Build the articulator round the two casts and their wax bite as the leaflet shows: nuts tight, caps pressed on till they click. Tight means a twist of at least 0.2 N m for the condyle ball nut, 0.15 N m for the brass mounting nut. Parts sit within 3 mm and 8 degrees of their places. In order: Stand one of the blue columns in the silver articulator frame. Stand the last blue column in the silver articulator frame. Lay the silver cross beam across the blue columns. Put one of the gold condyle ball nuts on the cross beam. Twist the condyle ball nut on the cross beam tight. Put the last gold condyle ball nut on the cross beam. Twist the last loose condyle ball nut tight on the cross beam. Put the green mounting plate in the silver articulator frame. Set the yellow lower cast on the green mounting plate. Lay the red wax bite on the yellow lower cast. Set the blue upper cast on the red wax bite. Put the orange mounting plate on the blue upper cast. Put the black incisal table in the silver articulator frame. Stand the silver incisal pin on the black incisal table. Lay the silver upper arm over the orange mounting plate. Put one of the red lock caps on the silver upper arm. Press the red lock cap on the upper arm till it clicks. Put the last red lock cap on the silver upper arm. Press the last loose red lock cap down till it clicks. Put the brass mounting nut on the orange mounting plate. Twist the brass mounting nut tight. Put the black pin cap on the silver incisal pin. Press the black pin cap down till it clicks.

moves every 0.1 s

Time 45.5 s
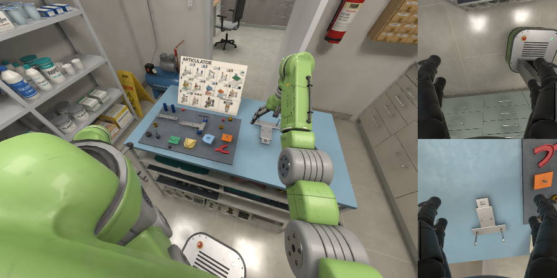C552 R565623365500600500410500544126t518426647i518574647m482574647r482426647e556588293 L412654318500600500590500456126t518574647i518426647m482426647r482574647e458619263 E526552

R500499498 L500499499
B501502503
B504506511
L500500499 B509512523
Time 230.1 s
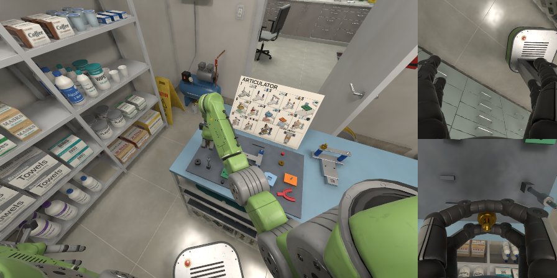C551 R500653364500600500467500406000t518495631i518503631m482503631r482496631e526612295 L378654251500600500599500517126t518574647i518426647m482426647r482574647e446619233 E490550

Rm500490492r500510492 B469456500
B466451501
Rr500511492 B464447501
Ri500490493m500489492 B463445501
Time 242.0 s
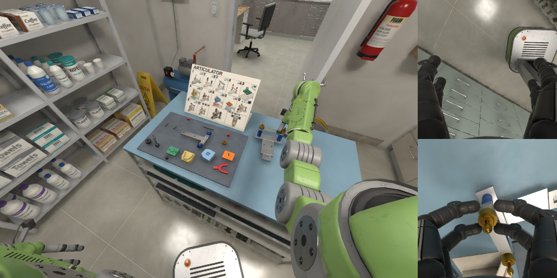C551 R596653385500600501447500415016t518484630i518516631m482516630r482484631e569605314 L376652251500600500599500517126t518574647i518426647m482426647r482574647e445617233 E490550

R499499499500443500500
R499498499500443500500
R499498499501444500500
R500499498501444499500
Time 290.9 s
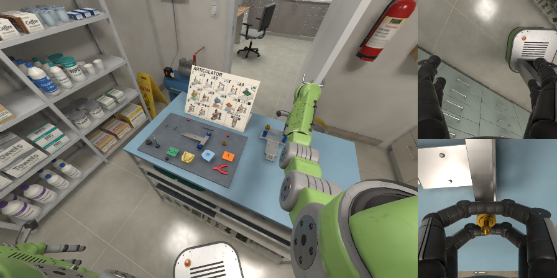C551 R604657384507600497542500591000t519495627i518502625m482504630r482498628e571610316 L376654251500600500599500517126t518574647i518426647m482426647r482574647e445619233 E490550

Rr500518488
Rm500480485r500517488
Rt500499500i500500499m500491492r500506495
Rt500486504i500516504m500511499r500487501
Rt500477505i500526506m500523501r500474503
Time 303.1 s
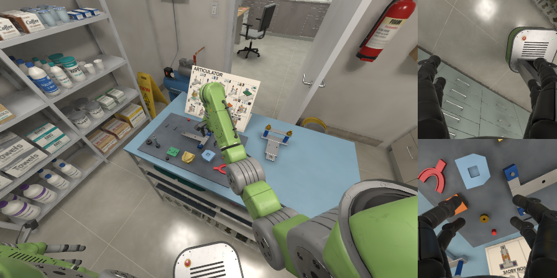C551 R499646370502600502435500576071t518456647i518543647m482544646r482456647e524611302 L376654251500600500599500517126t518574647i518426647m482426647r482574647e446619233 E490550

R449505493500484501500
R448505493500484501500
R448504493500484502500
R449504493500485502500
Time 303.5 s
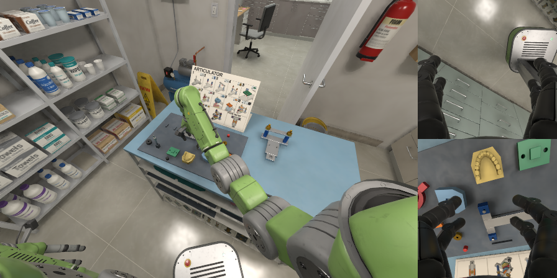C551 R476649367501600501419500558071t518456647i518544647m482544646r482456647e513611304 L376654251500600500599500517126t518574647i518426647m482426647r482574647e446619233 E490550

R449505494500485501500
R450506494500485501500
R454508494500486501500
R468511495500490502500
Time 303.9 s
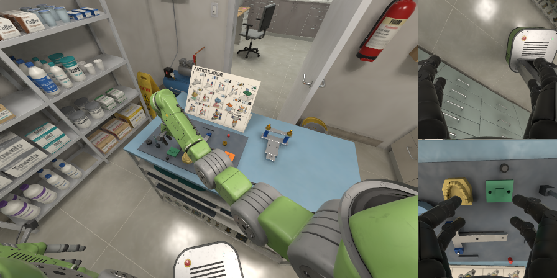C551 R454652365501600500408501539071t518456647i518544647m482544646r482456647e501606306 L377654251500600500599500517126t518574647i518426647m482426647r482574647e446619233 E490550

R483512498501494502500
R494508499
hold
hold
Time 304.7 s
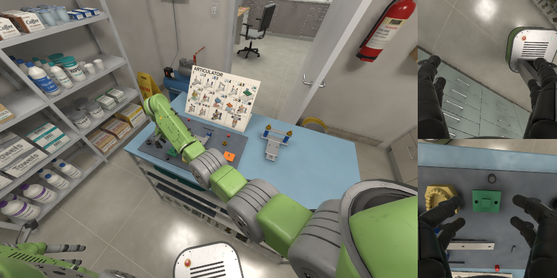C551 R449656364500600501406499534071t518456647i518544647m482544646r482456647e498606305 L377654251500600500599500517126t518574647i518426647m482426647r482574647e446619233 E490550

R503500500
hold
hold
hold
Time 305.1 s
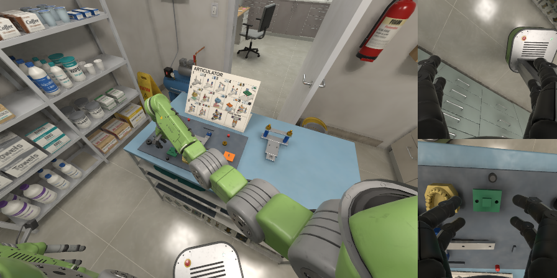C551 R449656365500600501406499534071t518456647i518544647m482544646r482456647e498606305 L377654251500600500599500517126t518574647i518426647m482426647r482574647e446619233 E490550

R502508501500502500500i500499500m500499500r500501500
R503517502499504500500t500508499i500488499m500488499r500512499
R503522503500505500500t500502500i500498500m500498500r500502500
R503523502500504500500t500506500i500492500m500492500r500508500
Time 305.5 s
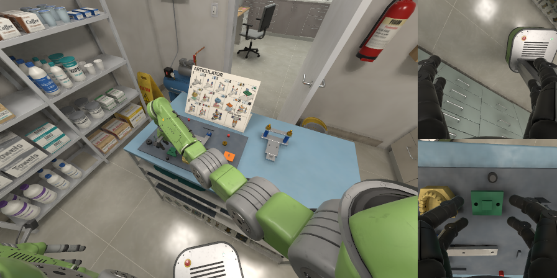C551 R450662366500600500408500539061t518461646i518537646m482537646r482462646e499607306 L377654251500600500599500517126t518574647i518426647m482426647r482574647e446619233 E490550

R503519500t500499500i500503500m500503500r500498500
R502512500501501500500i500502500
R501506499m500503500r500497500
hold
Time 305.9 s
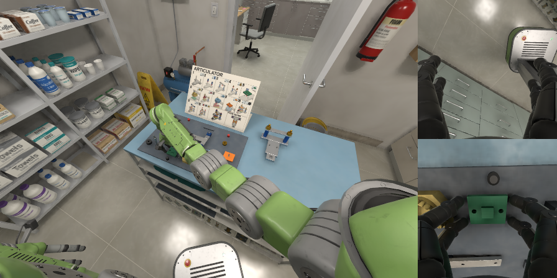C551 R450668366501600500409501541063t518460646i518539646m482540646r482461646e499608306 L377654251500600500599500517126t518574647i518426647m482426647r482574647e446619233 E490550

R501500499
Rt500503500i500497500m500497500r500503500
Rt500505500i500495500m500495500r500505500
hold
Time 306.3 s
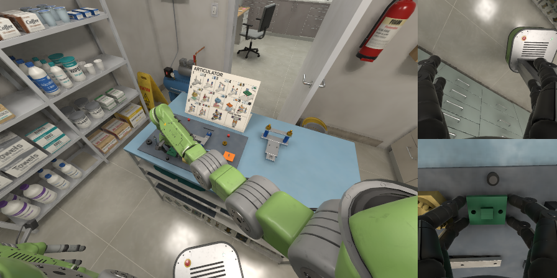C551 R450669366500600500409500541058t518463646i518537646m482537646r482463646e499608306 L377654251500600500599500517126t518574647i518426647m482426647r482574647e446619233 E490550

Rt500505500i500495500m500495500r500505500
Rt500505500i500495500m500495500r500505500
Rt500505500i500495500m500495500r500505500
Rt500506499i500490499m500490499r500510499
Rt500519495i500472492m500472492r500528492
Rt500531489i500456482m500457482r500543482
Rt500533487i500453479m500454479r500546479
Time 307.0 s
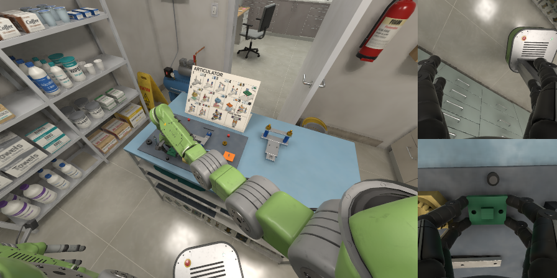C551 R450669366500600500409500541050t518467646i518533646m482533646r482467646e499608306 L377654251500600500599500517126t518574647i518426647m482426647r482574647e446619233 E490550

Ri500454479
hold
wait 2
R501494499
R501488499
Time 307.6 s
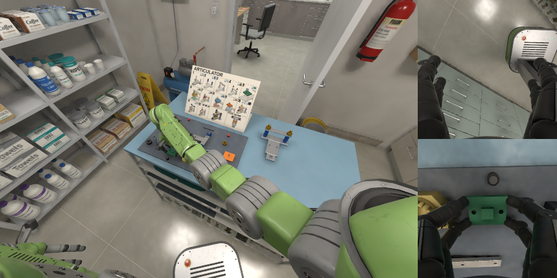C551 R450668366500600500409500541049t519468646i518533646m482533646r482468646e499608306 L377654251500600500599500517126t518574647i518426647m482426647r482574647e446619233 E490550

R501478499
R502471499
R502471499
R501477499
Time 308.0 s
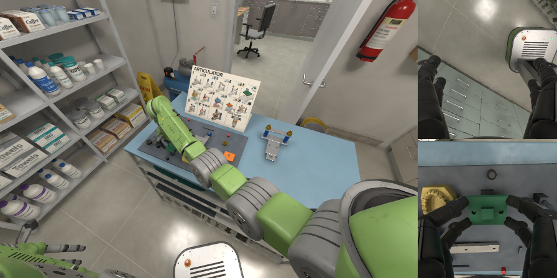C551 R450658366500600501409500541049t519468646i518533646m482533646r482468646e499606306 L377654251500600500599500517126t518574647i518426647m482426647r482574647e446619233 E490550

R501487499
R501495499
R501499499499500500500
hold
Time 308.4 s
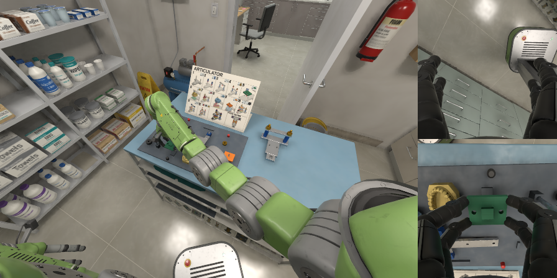C551 R450655366500600500409500541049t519468646i518533646m482533646r482468646e498604307 L377654251500600500599500517126t518574647i518426647m482426647r482574647e446619233 E490550

hold
B499499500
B494493499
B485481499
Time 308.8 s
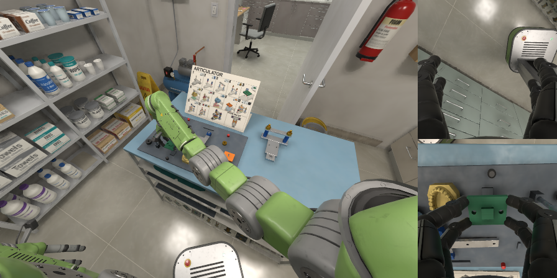C551 R451655366501600499409501541049t519468646i518533646m482533646r482468646e499604306 L377654251500600500599500517126t518574647i518426647m482426647r482574647e448619232 E490550

B476469498
B470463498
B470464498
B475470498
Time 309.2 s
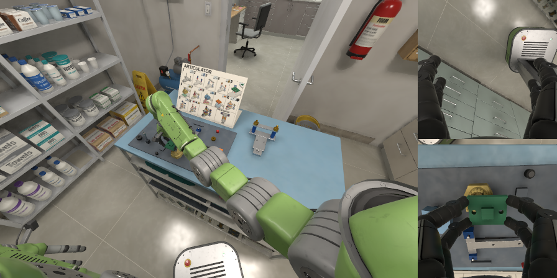C551 R450654366500600500409500541049t519468646i518533646m482533646r482468646e498605307 L377653251500600500598500517126t518574647i518426647m482426647r482574647e446619233 E490550

B486482499
R492503503
hold
hold
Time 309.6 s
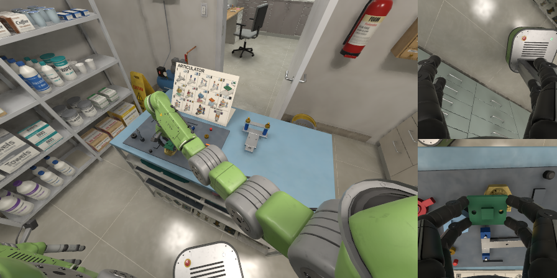C551 R449654366500600500409500541049t519468646i518533646m482533646r482468646e497604308 L376654252500600500598500517126t518574647i518426647m482426647r482574647e445619234 E490550

hold
hold
hold
hold
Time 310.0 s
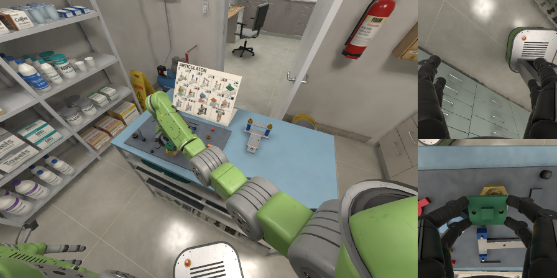C551 R450654366500600500409500541049t519468646i518533646m482533646r482468646e498604307 L377654251500600500599500517126t518574647i518426647m482426647r482574647e447619233 E490550

hold
hold
hold
R509493501
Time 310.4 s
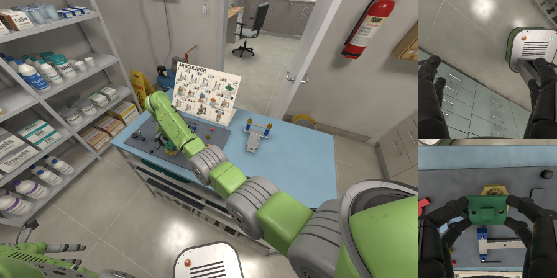C551 R450655366500600499409501541049t519468646i518533646m482533646r482468646e499604307 L377654251500600500599500517126t518574647i518426647m482426647r482574647e447619233 E490550

R521487502
R537491505
R550498508
R556502510
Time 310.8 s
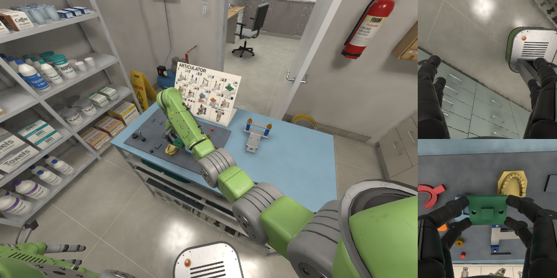C551 R464652369500600500409500541049t519468646i518533646m482533646r482468646e506608307 L377654251500600500598500517126t518574647i518426647m482426647r482574647e446619233 E490550

R556503511
R556504511
R557504510500499499500
R557504510
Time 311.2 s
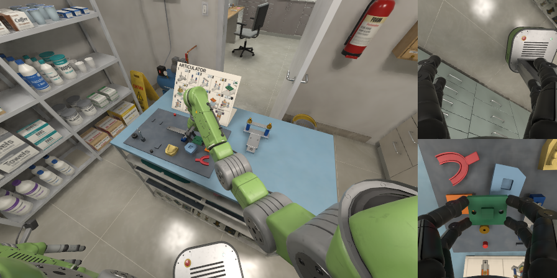C551 R488653374500600500408500540049t519468646i518533646m482533646r482468646e519613306 L376654251500600500599500517126t518574647i518426647m482426647r482574647e446619233 E490550

R557504510
R557504510
R556504510
R556503511
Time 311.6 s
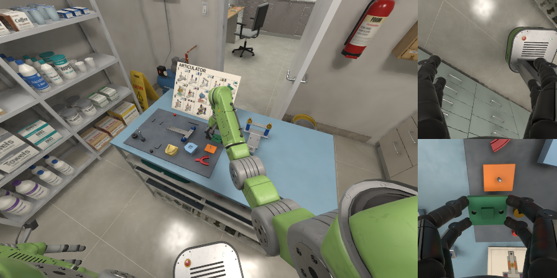C551 R512655378500600500408500540049t519468646i518533646m482533646r482468646e530615307 L376654251500600500598500517126t518574647i518426647m482426647r482574647e446619233 E490550

R555504511
R555504510
R556503510
R556503510500499500500
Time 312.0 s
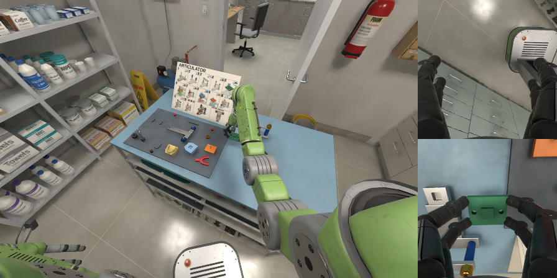C551 R536657383500600500408500540049t519468646i518533646m482533646r482468646e541615309 L376654251500600500599500517126t518574647i518426647m482426647r482574647e446619233 E490550

R555504509
R553506509
R548509508
R532513505
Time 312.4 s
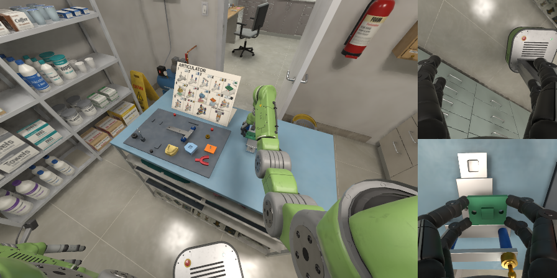C551 R558660388499600499408500539049t519468646i518533646m482533646r482468646e551613313 L376654251500600500599500517126t518574647i518426647m482426647r482574647e446619233 E490550

R515515502
R504510500
hold
hold
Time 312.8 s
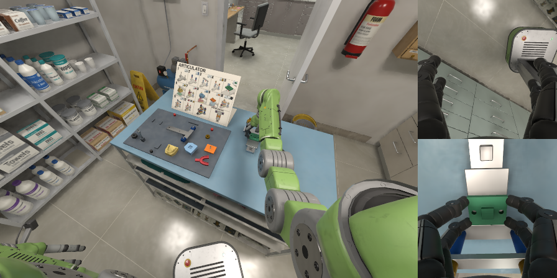C551 R562665389500600499408500539049t519468646i518533646m482533646r482468646e553614313 L376654251500600500599500517126t518574647i518426647m482426647r482574647e446619233 E490550

hold
hold
hold
R500501499
R501502499
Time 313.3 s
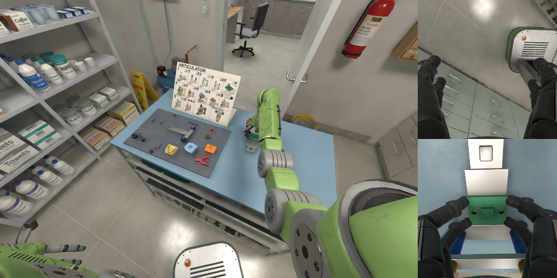C551 R562665389500600500408500539049t519468646i518533646m482533646r482468646e552615313 L376654251500600500599500517126t518574647i518426647m482426647r482574647e446619233 E490550

hold
R500499499501501499500
hold
R500499499500500500500
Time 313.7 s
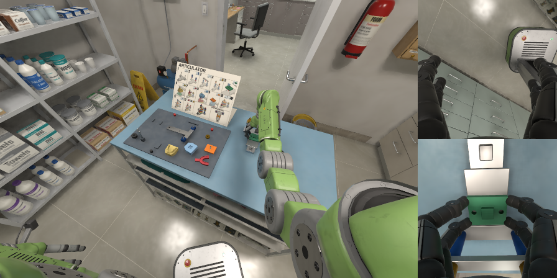C551 R563666389501600500408501540049t519468646i518533646m482533646r482468646e552615313 L376654251500600500599500517126t518574647i518426647m482426647r482574647e446619233 E490550

R500499499
hold
R500502499
R500504499500500501500
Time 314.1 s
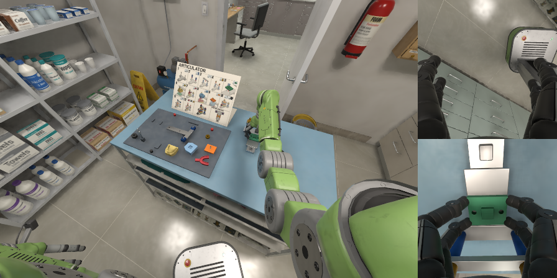C551 R563666389500600500408500539049t519468646i518533646m482533646r482468646e552615313 L376654251500600500599500517126t518574647i518426647m482426647r482574647e446619233 E490550

R500506498
R500506498
R500505498
hold
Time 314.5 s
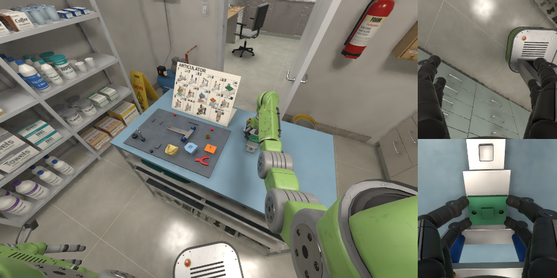C551 R563668389500600500408500539049t519468646i518533646m482533646r482468646e553616313 L376654252500600500599500517126t518574647i518426647m482426647r482574647e446619233 E490550

hold
R500502499t500516496i500475493m500475493r500525493
Rt500501500i500499500m500499500r500501500
Rt500499500i500501500m500501500r500499500
R500502499t500499500i500501500m500501500r500499500
Rt500498500i500501500m500501500r500498500
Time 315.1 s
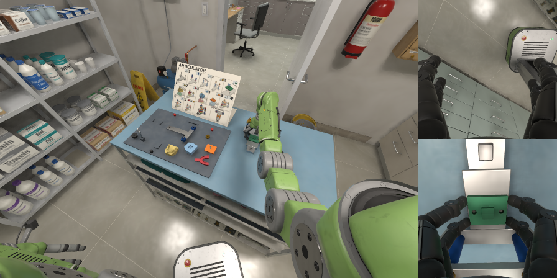C551 R563668389500600500408500539054t519466646i518536646m482536646r482466646e553616313 L376654252500600500599500517126t518574647i518426647m482426647r482574647e446619233 E490550

Rt500498500i500502500m500502500r500498500
Rt500494500i500505500m500505500r500494500
Rt500494500i500505500m500505500r500493501
Rt500494500
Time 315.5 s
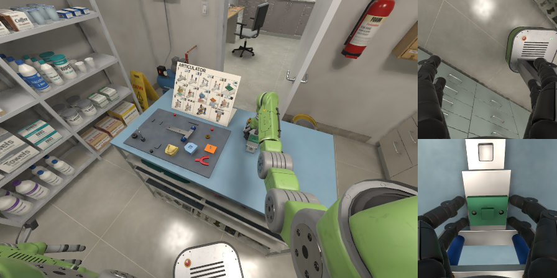C551 R562669389500600500408500539064t519460646i518540646m482540646r482460646e553616313 L376654251500600500599500517126t518574647i518426647m482426647r482574647e446619233 E490550

Rt500499500i500501500m500501500r500498500
R500493499r500501500
R500483499
R490478497t500496500i500504500m500505500r500496500
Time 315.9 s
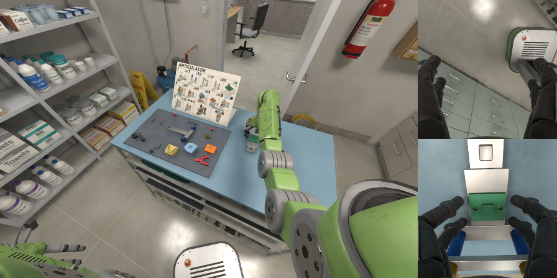C551 R562664389500600500408500539065t519459646i518541646m482540646r482460647e553615313 L376654251500600500599500517126t518574647i518426647m482426647r482574647e446619233 E490550

R472479494
R458484492i500504500m500504500
R450490491
R447494490499500500500
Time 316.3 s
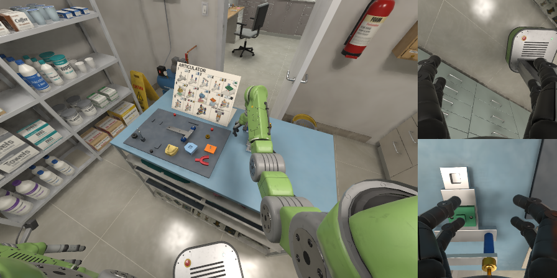C551 R544659386500600500408500539073t519455646i518544646m482545646r482455646e545615311 L376654251500600500599500517126t518574647i518426647m482426647r482574647e446619233 E490550

R447495490e476497495 L500500499e500501500
R448495491
R448496491
R448496490
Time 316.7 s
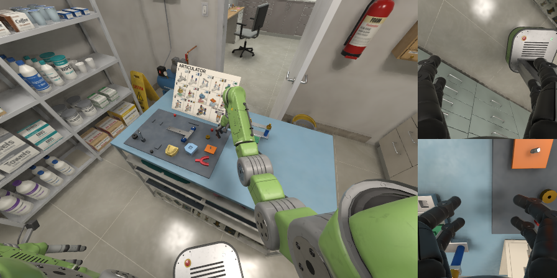C551 R521658382500600500408500539073t519455646i518544646m482545646r482455646e535616309 L376655251500600500599500517126t518574647i518426647m482426647r482574647e446620233 E490550

R447495490
R448495490
R448495490
R448494491
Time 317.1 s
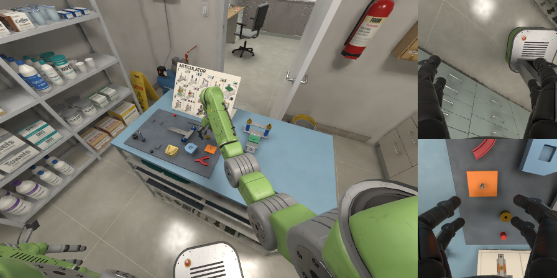C551 R498656378500600499408501539073t519455646i518544646m482545646r482455646e524614308 L376655251500600500599500517126t518574647i518426647m482426647r482574647e446620233 E490550

R448495490
R449495490
R449495490
R449495490
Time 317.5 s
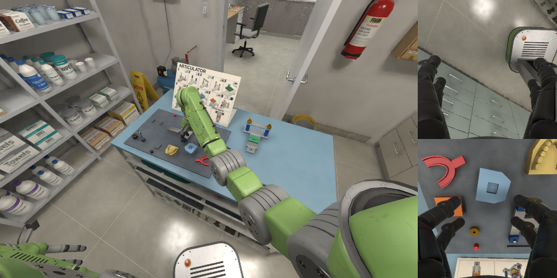C551 R475654374500600499408501539073t519455646i518544646m482545646r482455646e513611309 L376655251500600500599500517126t518574647i518426647m482426647r482574647e446620233 E490550

R449495491
R449495491
R450497491
R460501492
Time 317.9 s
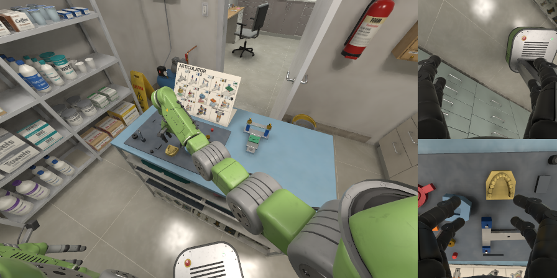C551 R453653370501600499408501539073t519455646i518545646m482545646r482455646e500603310 L377655251500600500599500517126t518574647i518426647m482426647r482574647e446620233 E490550

R474507494
R488508497
R497504499
hold
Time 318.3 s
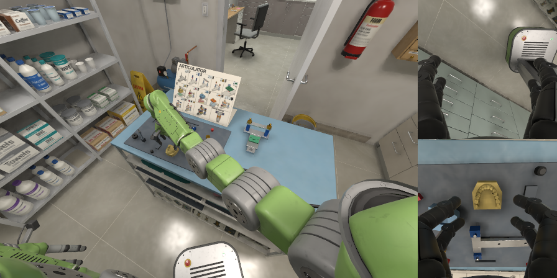C551 R448656370500600499408501539073t519455646i518545646m482545646r482455646e496599310 L377655251500600500599500517126t518574647i518426647m482426647r482574647e447620233 E490550

hold
hold
hold
R502508499
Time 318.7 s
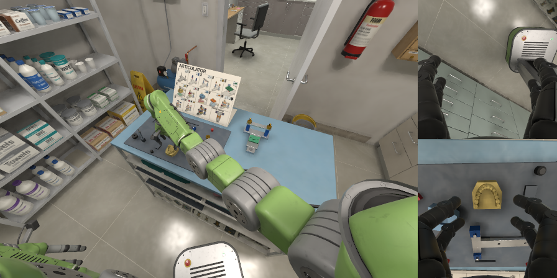C551 R448656370500600499408500539073t519455646i518545646m482545646r482455646e496599310 L377655251500600500599500517126t518574647i518426647m482426647r482574647e446620233 E490550

R502516500501501500500
R502519500
R502518500
R502517499
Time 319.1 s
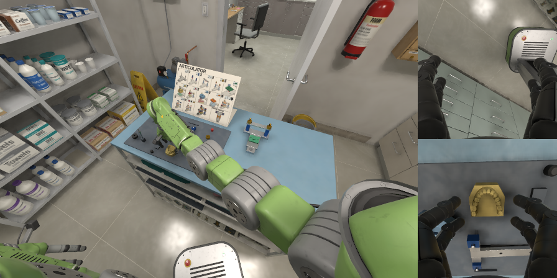C551 R448665370500600500408500540073t519455646i518545646m482545646r482455646e496601310 L377655251500600500599500517126t518574647i518426647m482426647r482574647e446620233 E490550

R501514499
R501511498
R501509499
R502507498
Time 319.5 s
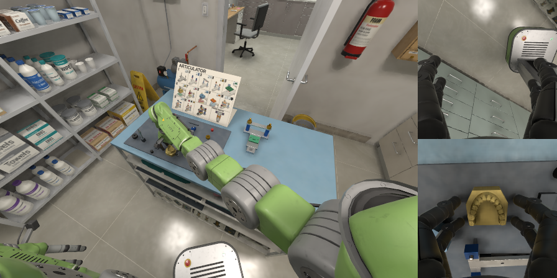C551 R448670370500600500408500540073t519455646i518545646m482545646r482455646e496601310 L377655251500600500599500517126t518574647i518426647m482426647r482574647e446620233 E490550

hold
R502499499
Rt500503500i500497500m500497500r500503500
Rt500506500i500495500m500495500r500505500
Ri500495500m500495500r500505500
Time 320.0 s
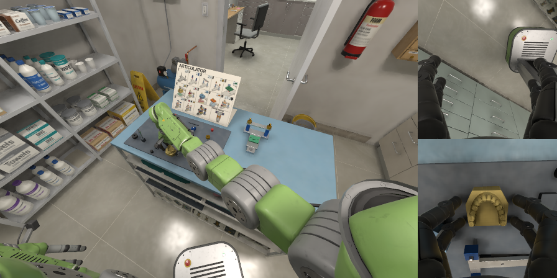C551 R448670370500600500408500540069t519458646i518543646m482543646r482457646e496601310 L377655251500600500599500517126t518574647i518426647m482426647r482574647e446620233 E490550

Rt500505500i500495500m500495500r500505500
Rt500505500i500495500m500495500r500505500
Ri500495500m500495500r500505500
Rt500505500i500495500m500495500r500505500
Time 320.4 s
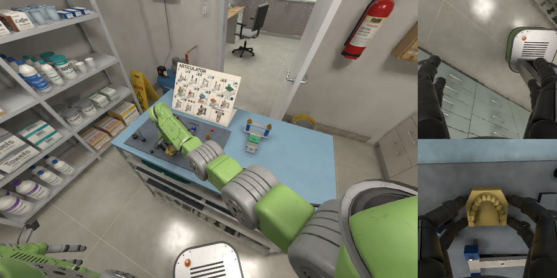C551 R448670370500600500408500540057t519464646i518537647m482537646r482463646e496601310 L377655251500600500599500517126t518574647i518426647m482426647r482574647e446620233 E490550

Rt500499500i500495500m500495500r500505500
Rt500500501i500499500m500499500r500501500
Rt500512498i500482496m500482496r500518496
Rt500526493i500465488m500465488r500536488
Rt500535487i500453479m500453479r500548479
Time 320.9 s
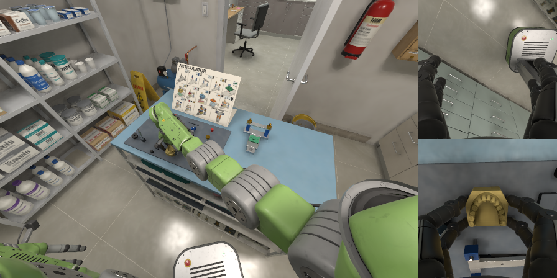C551 R448670370500600500408500540051t519466646i518533646m482534646r482466646e496601310 L377655251500600500599500517126t518574647i518426647m482426647r482574647e446620233 E490550

Rm500454480
Rt499532488
hold
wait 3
R502498498
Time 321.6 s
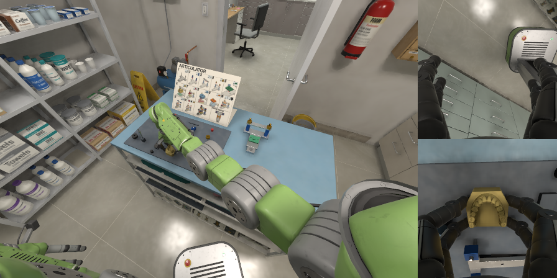C551 R448670370500600500408500540049t519467646i518533646m482534646r482466646e496602310 L377655251500600500599500517126t518574647i518426647m482426647r482574647e446620233 E490550

hold
hold
hold
R501494499
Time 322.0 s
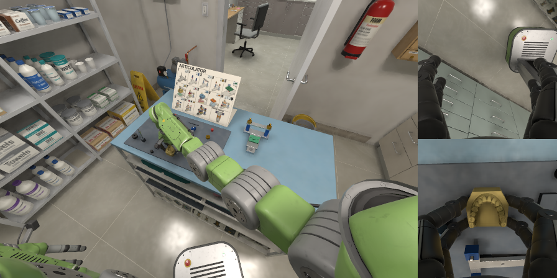C551 R448670370500600500408500540049t519467646i518533646m482534646r482466646e497602309 L377655251500600500599500517126t518574647i518426647m482426647r482574647e446620233 E490550

R501489499
R502483499
R502477499
R502477499
